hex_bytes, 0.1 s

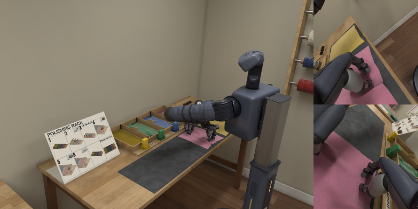R 293 994 1901, -1 100 0, -67 -1 -74, 18, tips 15 31 124, 24 63 126, 6 65 125, -10 40 66, -21 39 59. L 429 995 1792, 1 100 1, -67 1 -74, 17, tips 15 -32 124, 24 -63 125, 7 -64 125, -10 -40 66, -21 -39 59. Base. Camera 1009, 1 38 93, 100 -4 0

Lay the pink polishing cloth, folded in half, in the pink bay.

800800800800800800BAB800800800800800800800800800800800800800800800800800800800800800BBC800800800800800800800800800800800800800800800800800800
